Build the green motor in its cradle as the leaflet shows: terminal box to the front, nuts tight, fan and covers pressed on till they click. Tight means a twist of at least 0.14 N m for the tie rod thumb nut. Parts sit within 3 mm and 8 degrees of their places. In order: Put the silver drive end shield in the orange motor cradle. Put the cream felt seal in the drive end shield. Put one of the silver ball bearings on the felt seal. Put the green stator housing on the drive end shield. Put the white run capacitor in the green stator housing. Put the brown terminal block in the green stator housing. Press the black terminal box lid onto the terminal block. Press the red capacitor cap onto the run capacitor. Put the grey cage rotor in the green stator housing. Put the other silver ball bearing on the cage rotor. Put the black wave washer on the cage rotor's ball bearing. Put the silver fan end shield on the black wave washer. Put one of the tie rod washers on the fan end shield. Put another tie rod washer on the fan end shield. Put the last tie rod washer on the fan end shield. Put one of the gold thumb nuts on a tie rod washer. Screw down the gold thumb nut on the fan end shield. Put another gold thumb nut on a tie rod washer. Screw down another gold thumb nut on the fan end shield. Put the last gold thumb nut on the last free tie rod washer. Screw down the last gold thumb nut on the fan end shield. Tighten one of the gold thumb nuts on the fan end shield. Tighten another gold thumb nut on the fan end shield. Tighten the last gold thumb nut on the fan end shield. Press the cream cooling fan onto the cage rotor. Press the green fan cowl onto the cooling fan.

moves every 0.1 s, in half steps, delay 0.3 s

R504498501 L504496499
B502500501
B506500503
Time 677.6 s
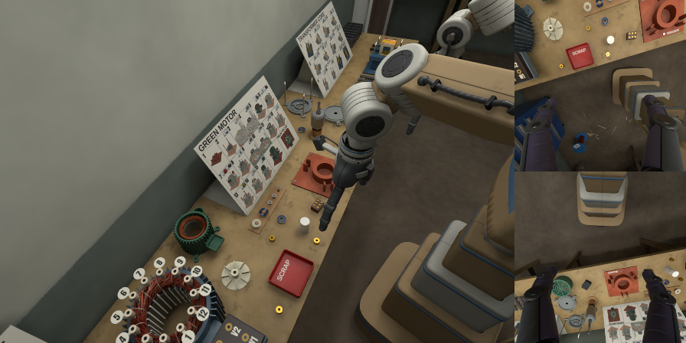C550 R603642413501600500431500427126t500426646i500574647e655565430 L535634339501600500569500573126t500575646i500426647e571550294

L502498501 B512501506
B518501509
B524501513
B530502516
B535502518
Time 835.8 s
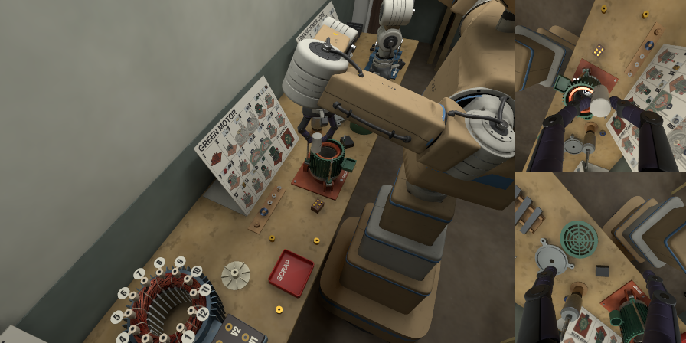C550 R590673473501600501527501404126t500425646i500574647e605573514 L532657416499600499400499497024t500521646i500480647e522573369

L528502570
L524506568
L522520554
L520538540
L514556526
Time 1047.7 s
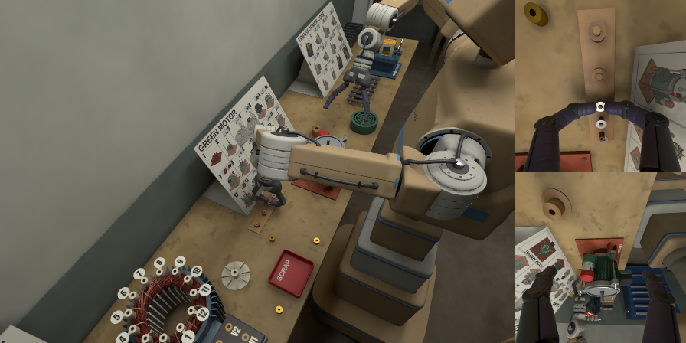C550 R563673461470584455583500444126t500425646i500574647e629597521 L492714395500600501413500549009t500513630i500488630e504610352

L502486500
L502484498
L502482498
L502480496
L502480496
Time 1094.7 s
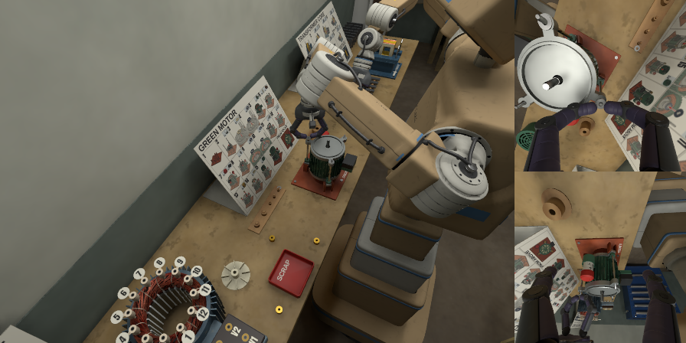C550 R563673461470584455583500444126t500425646i500574647e628596521 L527677434500600501400500499009t500513630i500488630e527588381

Li500501500
hold
hold
hold
Lt500501501i500499501
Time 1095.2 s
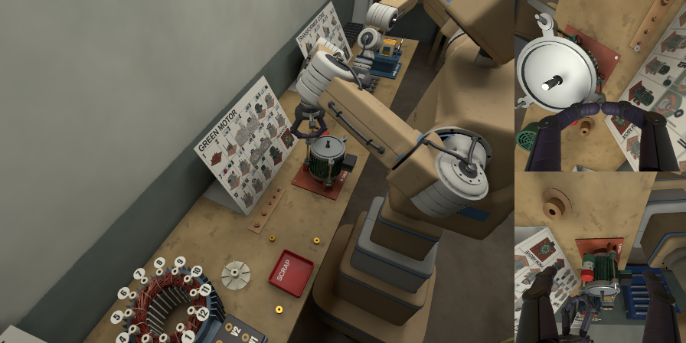C550 R563673461470584455583500444126t500425646i500574647e628596521 L527677434500600501400500499001t500510629i500492629e527588381

Lt500502501i500497502
Lt500503501i500496502
hold
Li500498500
hold
hold
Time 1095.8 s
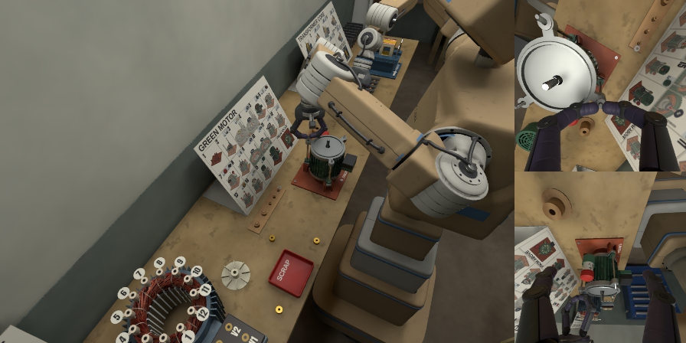C550 R563673461470584455583500444126t500425646i500574647e628596521 L527677434500600501400500499006t500512630i500489631e527588381

hold
hold
L502500496
hold
L500500496
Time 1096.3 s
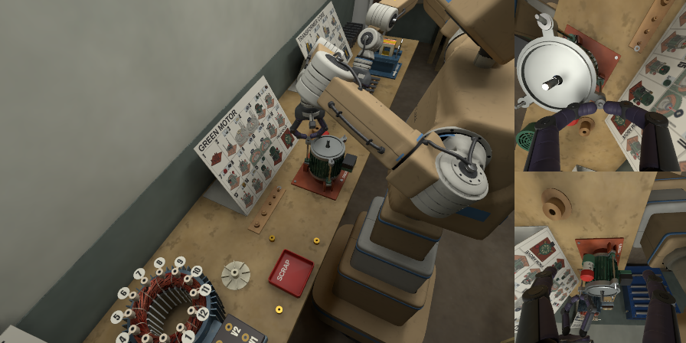C550 R563673461470584455583500444126t500425646i500574647e628596521 L527677434500600501400500499008t500512630i500488630e527588381

L500500498
hold
L502500496
hold
hold
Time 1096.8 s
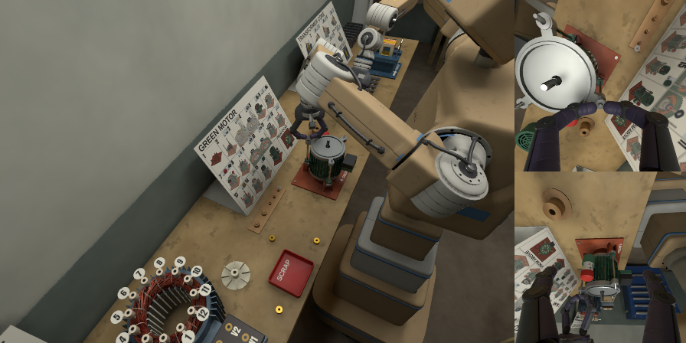C550 R563673461470584455583500444126t500425646i500574647e628596521 L527677434500600501400500499008t500512630i500488630e527589381

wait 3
L502500496
L502502496
L502502496
L500500496
hold
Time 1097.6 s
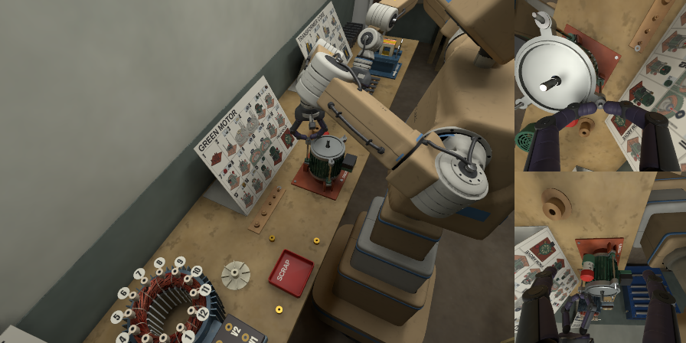C550 R563673461470584455583500444126t500425646i500574647e628596521 L527678434500600501400500499008t500512630i500488630e527589381

hold
L502498496
hold
hold
hold
Lt500506500i500494500
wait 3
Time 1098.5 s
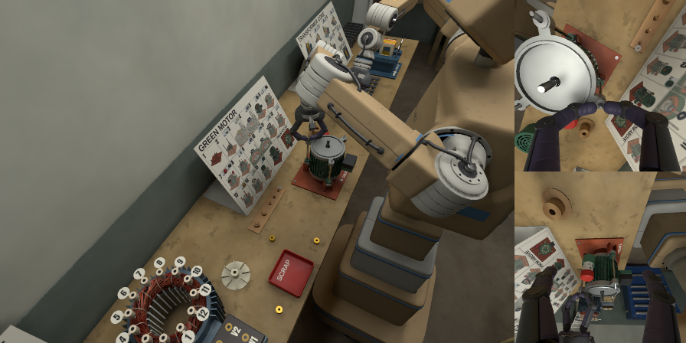C550 R563673461470584455583500444126t500425646i500574647e628596521 L527679434500600501400500499008t500513630i500488630e527590381

hold
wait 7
L502488496
L502480496
L502468498
L502462498
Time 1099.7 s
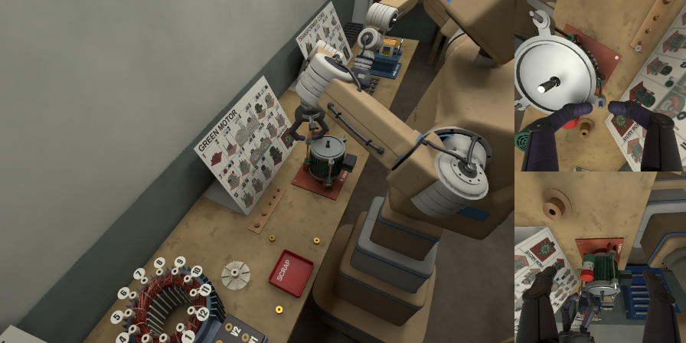C550 R563673461470584455583499444126t500425646i500574647e628596521 L527678433500600501400500499020t500519630i500482631e527589381

L502460496
L502464494
L502474496
L502482496
L502488496
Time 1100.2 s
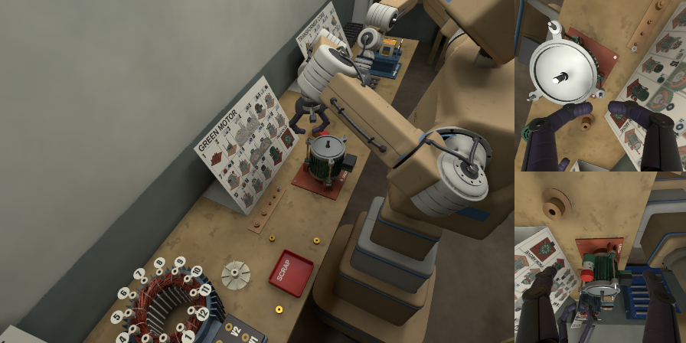C550 R563673461470584455583500444126t500425646i500574647e628596521 L527670434500600501400500499020t500519630i500482631e528585380

hold
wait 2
R500498494 L500498494
R498498490 L498498490 B500497500
R496496486 L496498486 B500494500
R494496484 L494498482 B500491500
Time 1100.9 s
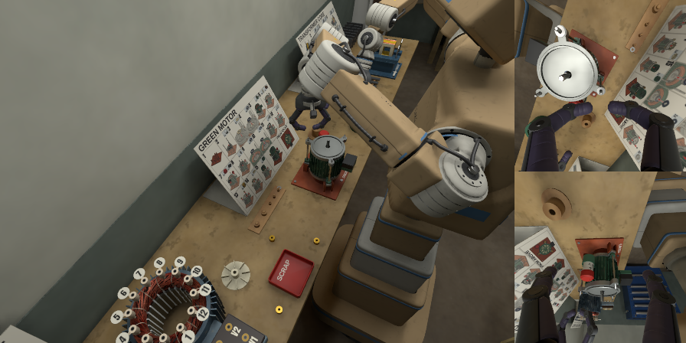C550 R563673461470584455583499444126t500425646i500574647e628596521 L528667433500600501400500499020t500519630i500482631e529583380

R492498478 L492498478 B500489500
R488498474 L488498472 B500487500
R486496472 L488498470 B500485500
R488496472 L488498470 B500485500
R490498472 L488498474 B500486500
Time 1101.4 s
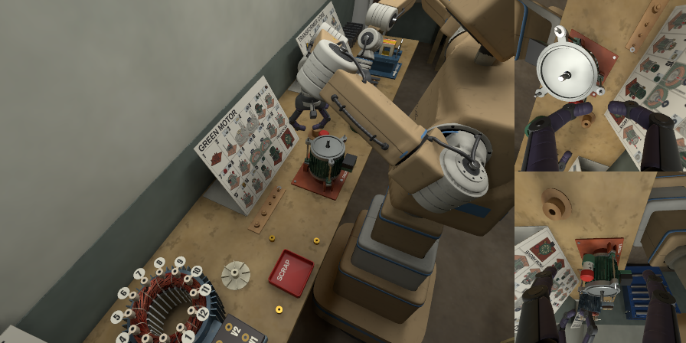C550 R563673460470584455583499444126t500425646i500574647e626595524 L528667433500600501400500499020t500519630i500482631e527582380

R490498474 L490498474 B500487500
R490496478 L492496478 B500489500
R494496482 L494496482 B500491500
R496498488 L496498486 B500494500
hold
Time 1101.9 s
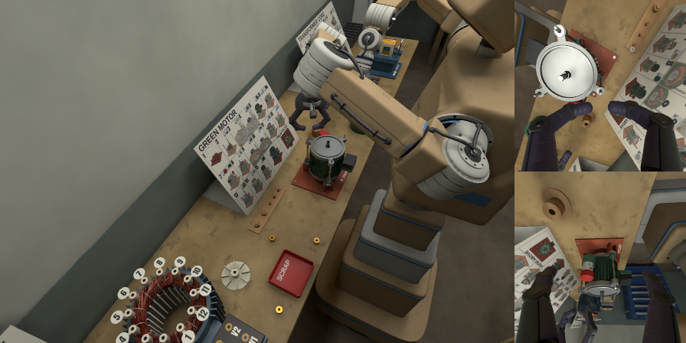C550 R563673461470584455583500444126t500425646i500574647e622595528 L528667434500600501400500499020t500519630i500482631e526582381

hold
hold
L494498488500502500500
L486500480500506500500e492494486
L476500468500510500500e486492476
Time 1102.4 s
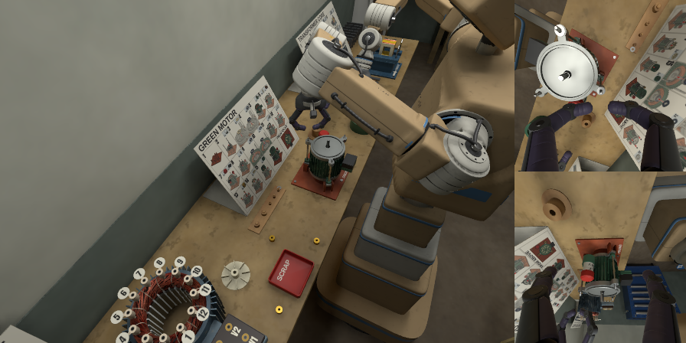C550 R563673461470584455583499444126t500425646i500574647e621595529 L528667434500600501400500499020t500519630i500482631e526581381

L467502460500512500500e482494468
L463504457500514500500
L463504457500514500500
L465502458500514500500
L465502456500512500500
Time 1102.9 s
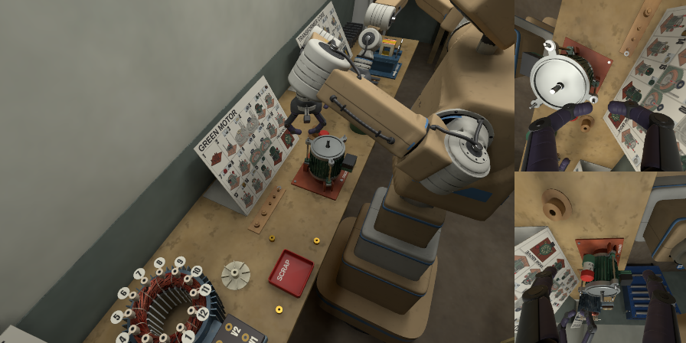C550 R563673461470584455583499444126t500425646i500574647e621595529 L522668427500600501400500506020t500519630i500482631e522580374

L465504456500512502500
L467506458500514502500
L469512464500514500500
L474520472500514500500
L480532480500512500500
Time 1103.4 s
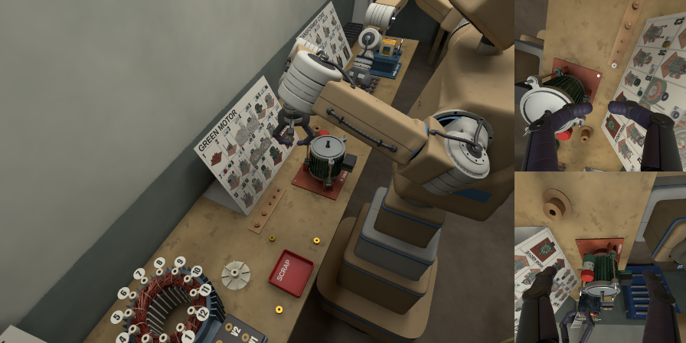C550 R563673461470584455583500444126t500425646i500574647e621595529 L512670417500600501402499518020t500519630i500482631e517580364

L486542486500512500500
L488548490500512502500
L488550494500514502500
L488550496500514500500
L490548496500512500500
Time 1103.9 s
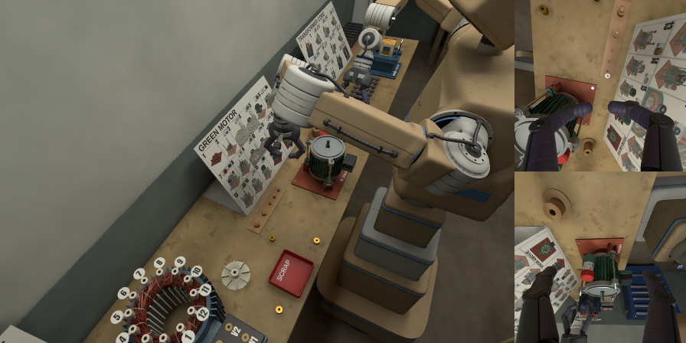C550 R563673461470584455583500444126t500425646i500574647e621595529 L506678412500600501404500530020t500519630i500482631e514585362

L492550496500510502500
L492550500502508502500
L490550502
L492552504500502500500
L496552504
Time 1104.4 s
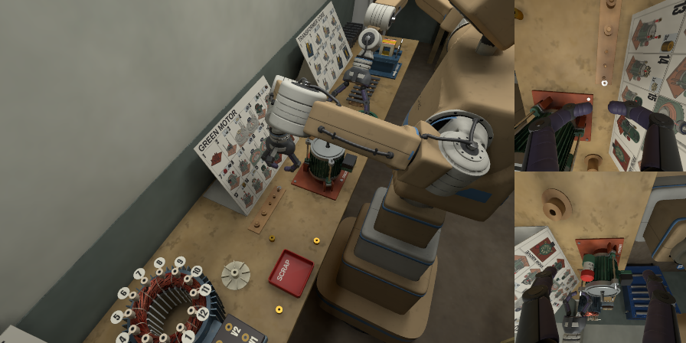C550 R563673461470584455583500444126t500425646i500574647e621595529 L503692411500600500408500540020t500519630i500482631e512594365

L500550504
L500546502
L502540500e500544506
L502530498e498538502
Re496498500 L500520496e500526500
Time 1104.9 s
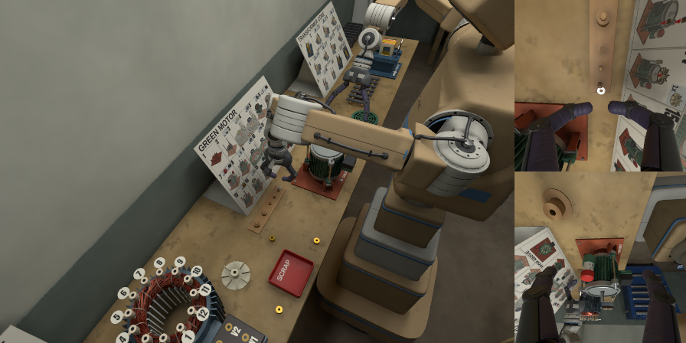C550 R563673461470584455583500444126t500425646i500574647e621595529 L501706413500600500409500541020t500519630i500482631e513604369

hold
hold
hold
hold
hold
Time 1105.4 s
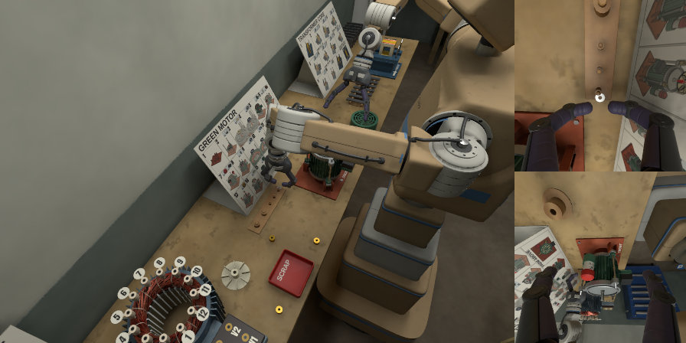C550 R563673461470584455583500444126t500425646i500574647e621595529 L501712413500600501409500541020t500519630i500482631e512610369

L502498498
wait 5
L502498500
hold
hold
hold
L502500496t500498499i500502499
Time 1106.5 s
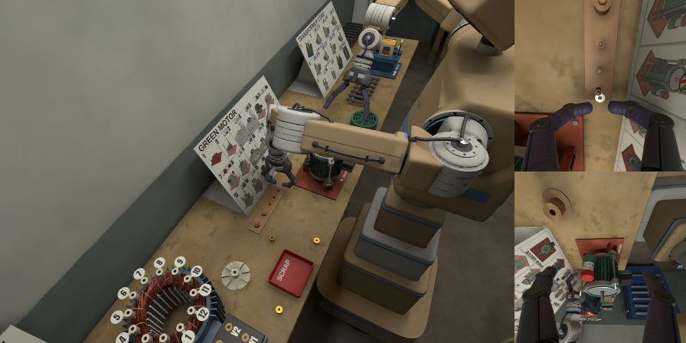C550 R563673461470584455583500444126t500425646i500574647e622595529 L501712413500600501409500541020t500519630i500482631e513610370

L500502496t500496499i500505498
L500508496t500498500i500502500
L502510498t500498499i500503499
L502510498t500501501i500499501
L502510496
L502508496
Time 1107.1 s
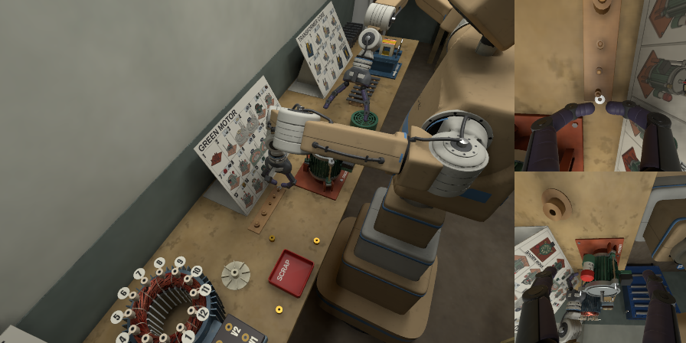C550 R563673461470584455583500444126t500425646i500574647e621595529 L501714413500600500409500541014t500516629i500485630e513611370

L502504496
hold
hold
hold
hold
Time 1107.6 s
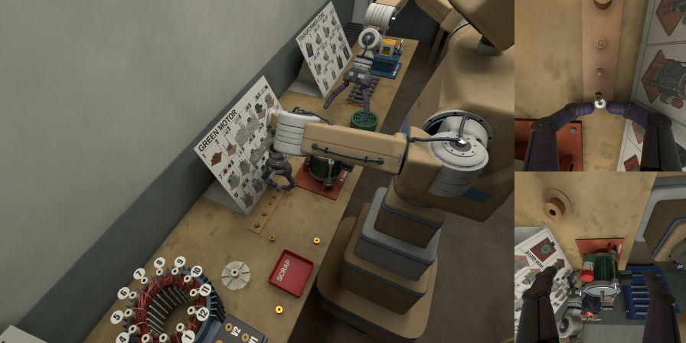C550 R563673461470584455583500444126t500425646i500574647e621595529 L501716413500600501409500541015t500516630i500484630e513613370

hold
L500498496
hold
L500500496
hold
L502500496
L502500498
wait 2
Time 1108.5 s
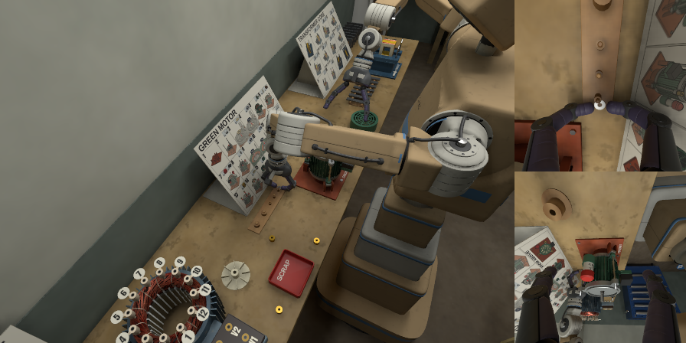C550 R563673461470584455583500444126t500425646i500574647e621595529 L501717413500600501409500541015t500516630i500484630e513613370

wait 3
Lt500495500i500505500
hold
hold
Lt500501500i500501500
Lt500499498i500504497
Lt500498498i500505497
hold
Lt500497499
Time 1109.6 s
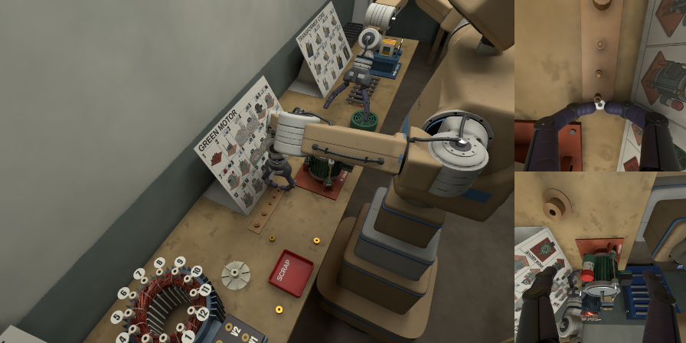C550 R563673461470584455583500444126t500425646i500574647e621595529 L501717413500600501409500541010t500514630i500487630e513613370

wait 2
L502496496
L502494496
L502488496
L502482498
L502478498
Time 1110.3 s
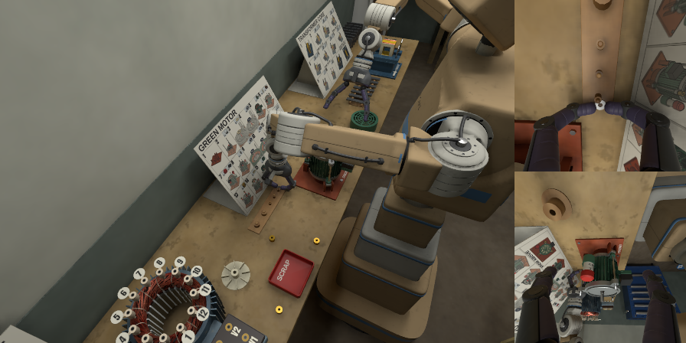C550 R563673461470584455583499444126t500425646i500574647e621595529 L501717413500600501409500541010t500514630i500487630e513613370

L502478496
L502478496
L500478498
L500482498
L502488498
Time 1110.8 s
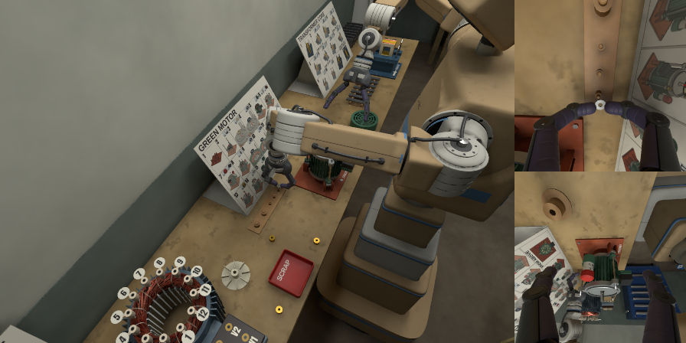C550 R563673461470584455583500444126t500425646i500574647e622595529 L501713412500600501409500541010t500514630i500487630e512610369

L502492498
hold
hold
hold
hold
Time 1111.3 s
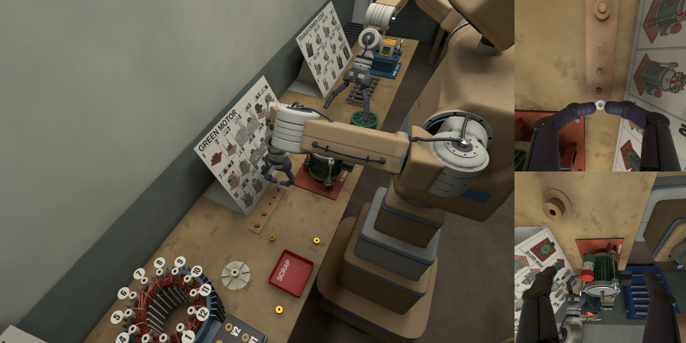C550 R563673461470584455583499444126t500425646i500574647e622595529 L501709412500600501409500541010t500514630i500487630e512608368

L504488498
L504474496
L506460494
L508450494
L508444496
L510442494
L514444496500502500500
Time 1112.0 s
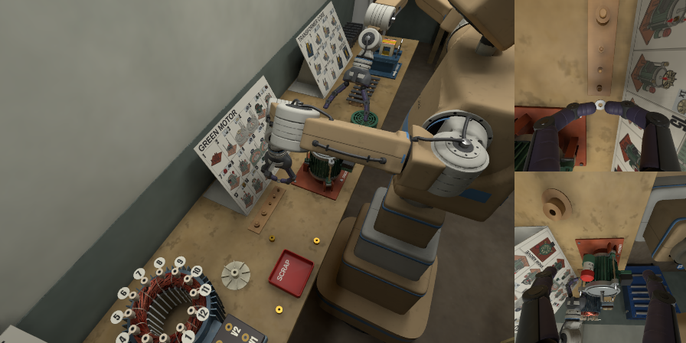C550 R563673461470584455583499444126t500425646i500574647e622595529 L501704412500600501409499541010t500514630i500487630e511603366

L518446498500504500500
L520444502500508498500
L522446504500512498500e510460504
L524448506500514500500
L524448506500514500500
